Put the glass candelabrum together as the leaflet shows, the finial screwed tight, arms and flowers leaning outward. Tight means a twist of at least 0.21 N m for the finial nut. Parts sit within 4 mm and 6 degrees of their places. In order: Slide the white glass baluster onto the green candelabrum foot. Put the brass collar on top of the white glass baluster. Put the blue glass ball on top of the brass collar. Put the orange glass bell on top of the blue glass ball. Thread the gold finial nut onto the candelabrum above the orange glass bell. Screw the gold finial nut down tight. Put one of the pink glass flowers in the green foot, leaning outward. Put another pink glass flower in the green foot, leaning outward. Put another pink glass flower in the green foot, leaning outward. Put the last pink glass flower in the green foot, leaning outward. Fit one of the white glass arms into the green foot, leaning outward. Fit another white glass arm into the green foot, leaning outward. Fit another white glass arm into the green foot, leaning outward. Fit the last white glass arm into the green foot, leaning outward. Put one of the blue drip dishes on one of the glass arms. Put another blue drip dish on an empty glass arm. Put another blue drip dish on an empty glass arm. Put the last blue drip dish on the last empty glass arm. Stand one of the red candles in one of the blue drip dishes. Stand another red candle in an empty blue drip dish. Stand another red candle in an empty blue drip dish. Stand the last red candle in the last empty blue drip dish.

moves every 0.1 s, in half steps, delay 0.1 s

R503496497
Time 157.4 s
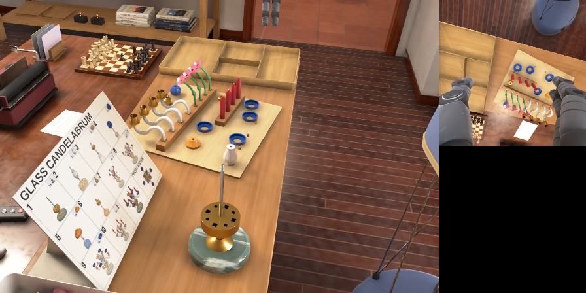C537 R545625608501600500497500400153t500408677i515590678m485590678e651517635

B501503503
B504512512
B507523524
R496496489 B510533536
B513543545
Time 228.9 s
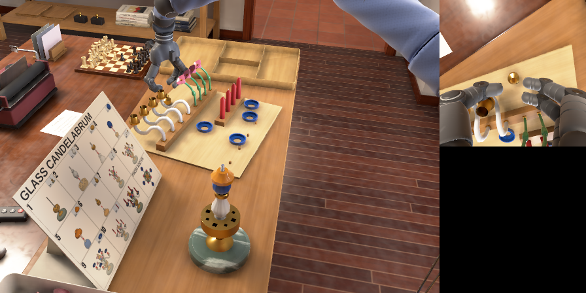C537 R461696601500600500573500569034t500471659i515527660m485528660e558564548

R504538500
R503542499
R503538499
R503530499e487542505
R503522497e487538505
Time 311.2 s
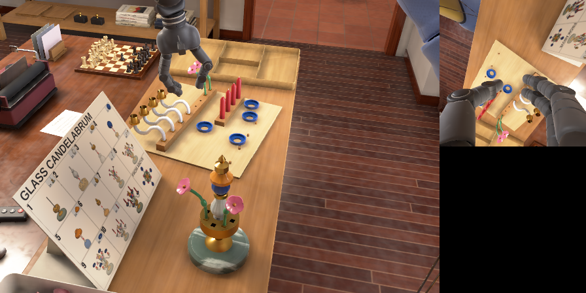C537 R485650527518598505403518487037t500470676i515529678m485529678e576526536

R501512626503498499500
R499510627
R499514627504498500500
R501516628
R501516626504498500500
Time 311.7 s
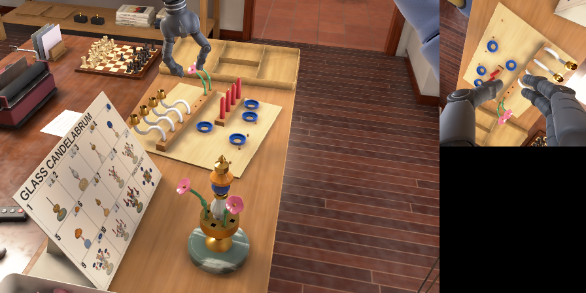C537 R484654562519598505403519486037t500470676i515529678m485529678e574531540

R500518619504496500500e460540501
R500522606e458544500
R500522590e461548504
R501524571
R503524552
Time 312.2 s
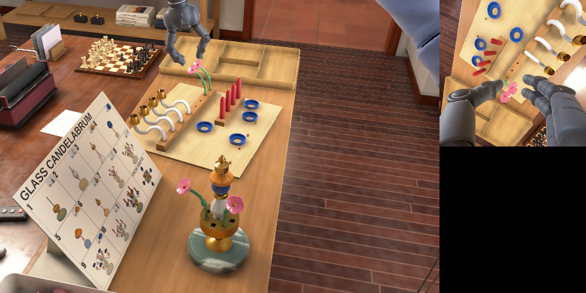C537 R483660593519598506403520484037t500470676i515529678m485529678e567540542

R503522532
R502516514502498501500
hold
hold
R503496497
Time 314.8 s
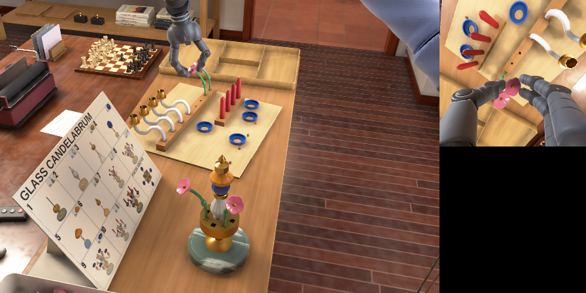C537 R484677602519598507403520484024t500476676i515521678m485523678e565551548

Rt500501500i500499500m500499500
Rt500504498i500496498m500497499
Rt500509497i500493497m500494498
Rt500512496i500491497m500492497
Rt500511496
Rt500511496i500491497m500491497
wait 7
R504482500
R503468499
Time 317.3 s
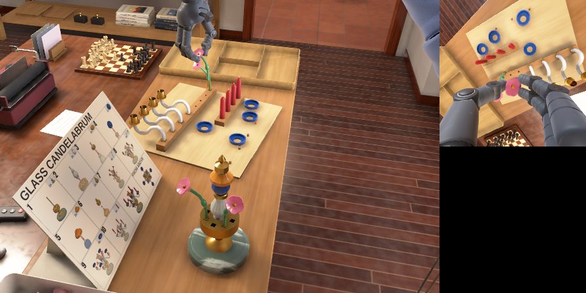C537 R491653582512599506427513433019t500478676i515519678m485521678e583524541

R545478378489434504500e554448479
R546484376490436502500
R546488376492436503500e555486514
R546488376491436505500e563524560
R546488376491436505500e557556586
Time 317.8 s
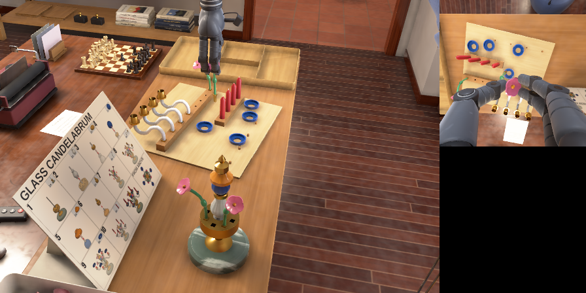C537 R504648548506600505482506402019t500478676i515519678m485521678e602510538

R544488375494436504500e541558574
R542488374496436505500e524526535
R542486370496436505500e515520525
R545484369497436505500e506530529
R544488375497436505500
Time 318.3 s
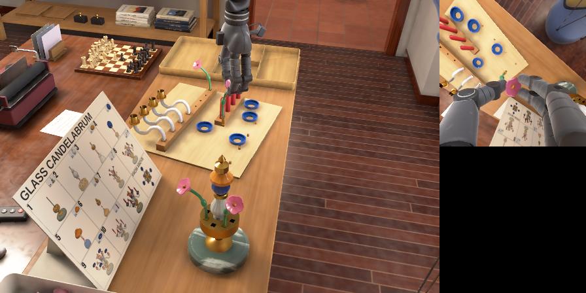C537 R515646518499600502537502407019t500478676i515519678m485521678e615518551

R543488377497436505500
R544488375499436506500
R543488372501436507500e476504495
R540490371501436507500e455524506
R532494372501438507500e444514492
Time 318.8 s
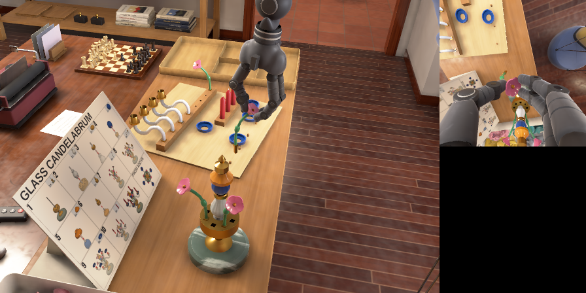C537 R528642479491600500587508452019t500479676i515519678m485521678e613518550

R522500376501440507500e441488466
R509504385502448505500
R496508399500456504500
R480512425498470504500e426526484
R470516451498482504500e428542500
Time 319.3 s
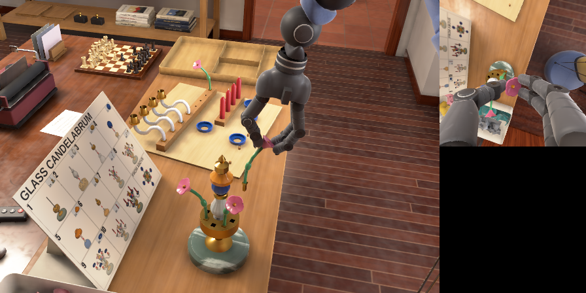C537 R533644448486599498599514503019t500479676i515519678m485521678e596512536

R470514473497492501500
R481508485497496501500
hold
R502498496
hold
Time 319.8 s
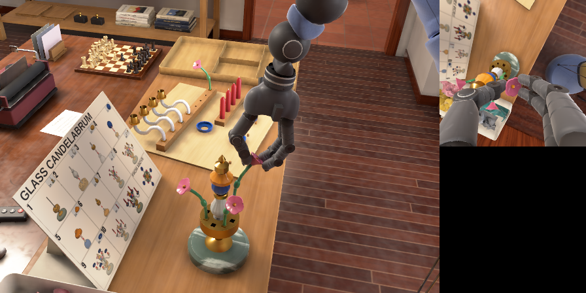C537 R527647440485599496598515512019t500479676i515519678m485521678e585516533

hold
hold
hold
hold
R503498499500502500500
R501502498
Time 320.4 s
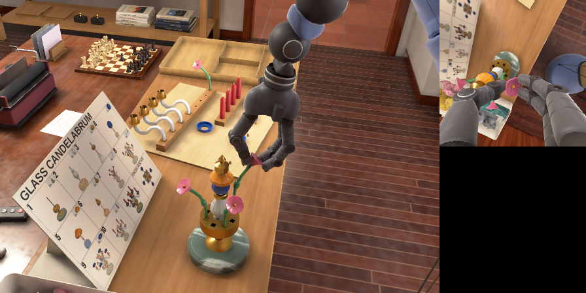C537 R527647440485599496598515512019t500479676i515519678m485521678e585516533

R501506498501502498500
R501508498
R503506499500502500500
R504504500
R503502499
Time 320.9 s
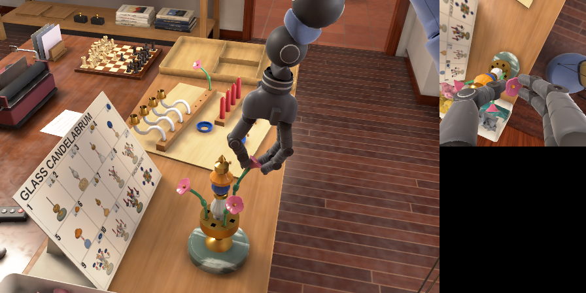C537 R526650440486599496599514510019t500479676i515519678m485521678e583517532

R503500499
R503500499
hold
R503500499
R503500499
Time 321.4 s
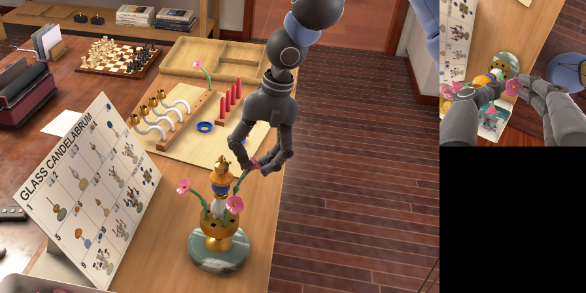C537 R526651440486599496599514509019t500479676i515519678m485521678e582517532

R503504499
R503506499
R503506499
R503506499
R503508499
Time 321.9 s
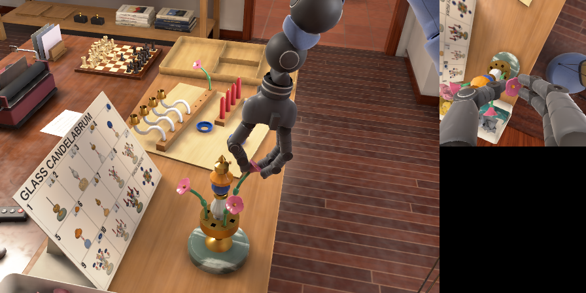C537 R526652440486599496599514509019t500479676i515519678m485521678e581518532

R503508499
R503508499
R503508499
R503504497
R503500497
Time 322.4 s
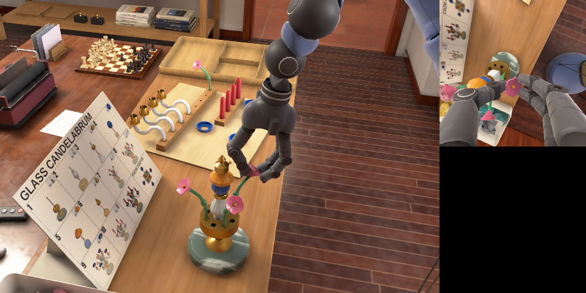C537 R526656440486599496599514509019t500479676i515519678m485521678e579519532

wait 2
Rt500505499i500495499m500496499
Rt500501500i500499500m500499500
Rt500498500i500502500m500502500
Rt500497500i500503500m500503500
Rt500497500i500503500m500503500
hold
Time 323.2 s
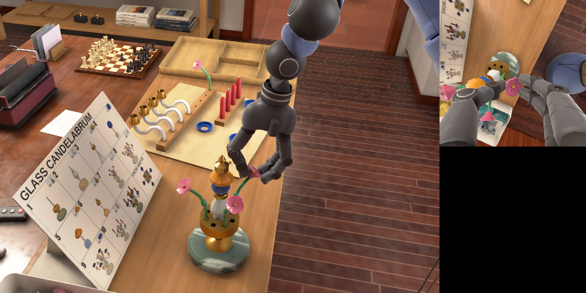C537 R526656440486599496599514509024t500476677i515521678m485523678e578519532

hold
Rm500500499
R504494500t500497500i500505500m500502500
R506478501t500496500i500506500m500504500
R508460502500502500500t500496500
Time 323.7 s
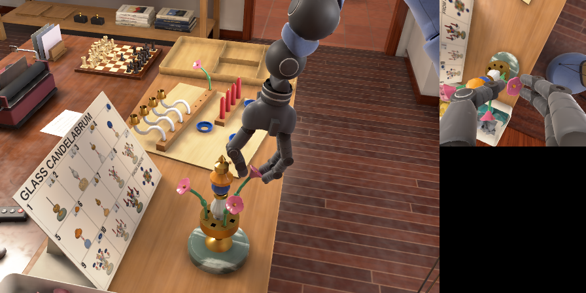C537 R526655440486599496599514509030t500473677i515525678m485526678e579519532

R507442510501512498500
R503434523499524497500
R492448560496542494500
R481470599495558491500
R474490620496564489500
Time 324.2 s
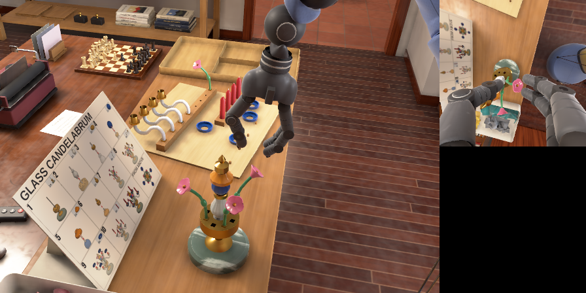C537 R525641450488599497598511484037t500470677i515529678m485529678e590518539

R473502626498564490500
R474506624500562491500e533536548
R475508623502560492500e529528538
R475510623503558493500e523524531
R474514624505558494500e522512519
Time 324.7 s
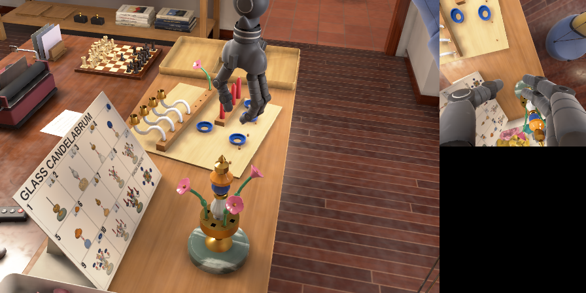C537 R517643485496600498573501432037t500470677i515529678m485529678e601529556

R473514626505558494500e520480494
R474514629507558494500e513480491
R475510627506558496500e504500502
R473514626506558496500
R472514628507558494500e482504496
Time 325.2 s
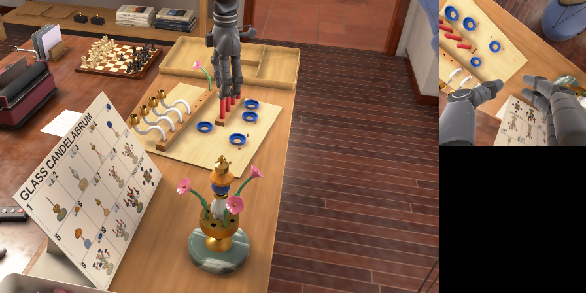C537 R509647520502600500526500403037t500470677i515529678m485529678e606529558

R475514627509558495500e473484477
R473510626511558496500e469494481
R474510624511558496500e460518497
R475514627511558496500e454530503
R474514629511556496500e448534503
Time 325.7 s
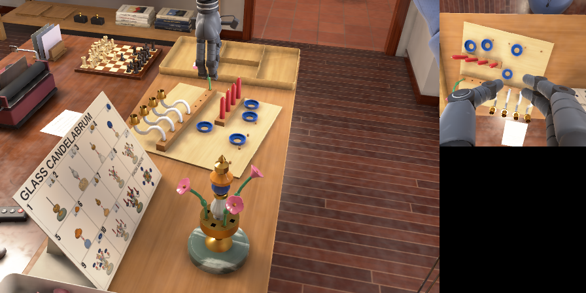C537 R500651555509600503471506405037t500470677i515529678m485529678e601530556

R472514628511556496500e440542501
R473514626512558497500e433546498
R475516621514554498500e427550495
R478518615514552498500e425554492
R481520604512546497500
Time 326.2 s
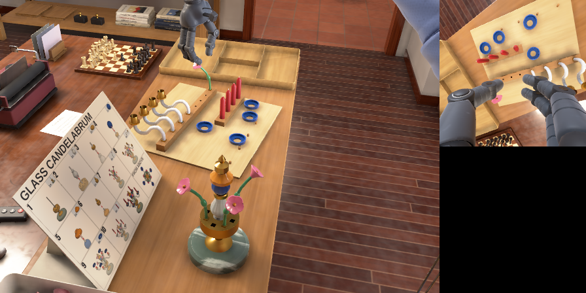C537 R492656589515599505427515434037t500470677i515529678m485529678e586540556

R483522589512540499500
R487524571512532499500e431546482
R491526558509524500500e434532472
R495520535506516501500e451524477
R500516515506508501500e470520488
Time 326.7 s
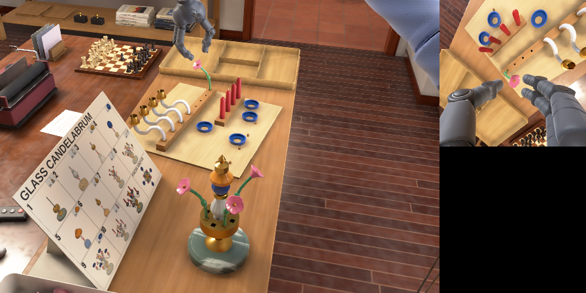C537 R488663610519598506410520462037t500470677i515529678m485529678e569550551

R502508505e480516495
R504502502e484516497
hold
hold
hold
hold
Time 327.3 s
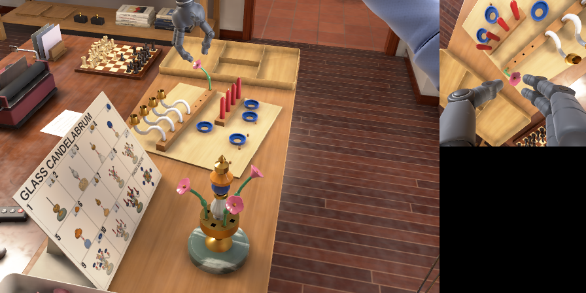C537 R487666611519598508409521464037t500470677i515529678m485529678e567551550

R502514496
R501532498
R506538501
R509536500
R511528501
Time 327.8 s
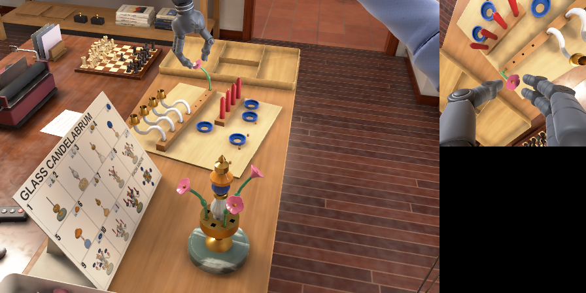C537 R487673612519598508409521464037t500470677i515529678m485529678e567554551

R509518500
R505506498
hold
hold
Rt500505500i500495500m500496500
Ri500494500m500495500
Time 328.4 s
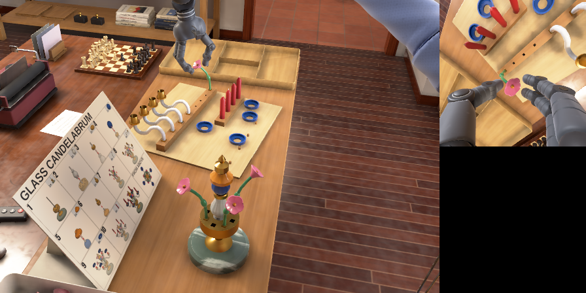C537 R488677612519598508409521464037t500470677i515529678m485529678e568557554

Rt500505500i500494500
Rt500505500i500494500m500495500
Rt500505500i500494500m500495500
Rt500502500i500494500m500495500
Rt500500499i500499499m500495500
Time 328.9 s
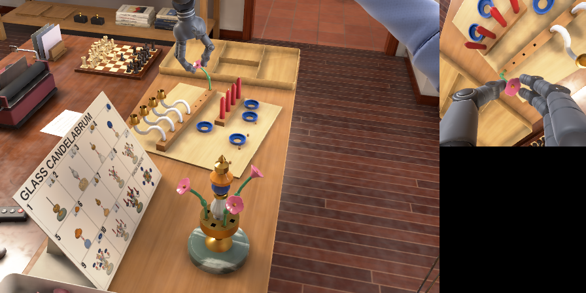C537 R488677612519598508409521464023t500476677i515522679m485522678e568557554

Rt500505498i500495498m500498499
Rt500511496i500493497m500496498
Rt500513496i500492497m500495498
Rt500510497i500493498m500495498
hold
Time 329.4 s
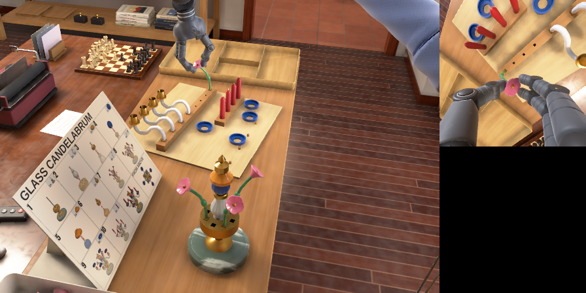C537 R488677612519598508409521464021t500478676i515521678m485521678e568557554

Ri500492497
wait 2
R503482497
R503470499
R503462499m500494498
R503462497498498499500t500510497
R507466490496488500500
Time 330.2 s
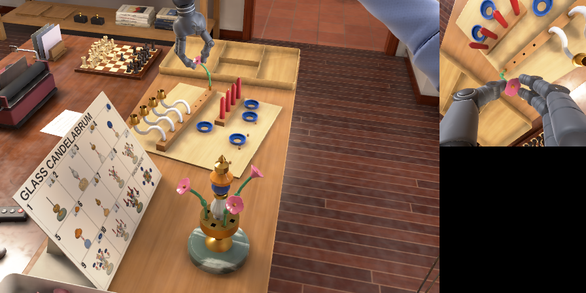C537 R488672612519598508409521464021t500478676i515520678m485521678e568554552

R508472482494476499500i500491498m500493498
R508470468492462498500i500491497
R507468455488450497500t500511496i500490497
R508468444486440498500t500512495i500489496m500492497
R508468435485434500500e509454476
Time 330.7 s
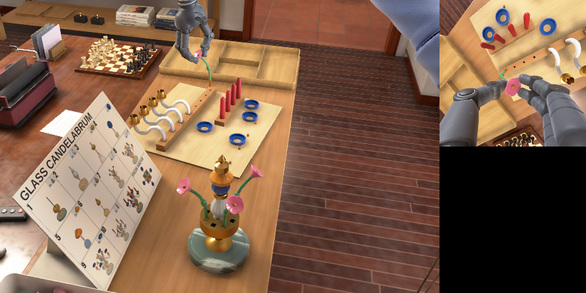C537 R489665605519598506424518438021t500478677i515521678m485521678e571545549

R508472429485432500500t500512496e508454473
R507474426485432500500t500511496e506460472
R507478426485432500500e505464474
R506480426484432501500e505466474
R506480424484432501500
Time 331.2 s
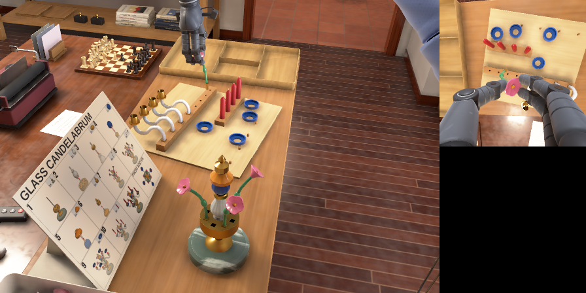C537 R490658586517599504478508403020t500478676i515520678m485521678e577530542

R507480422484432501500
R507482422484432501500
R507484422486432502500
R505484421486432502500
R505484421485432504500
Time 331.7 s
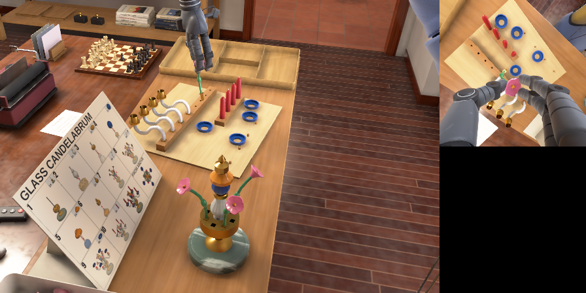C537 R492654565515599500544494410020t500478676i515520678m485521678e581518532

R505484421485432504500e513492500
R507482422487432505500e519510526
R506484424487432505500e519516535
R505484421487432505500e512514527
R504484418487432505500e507512519
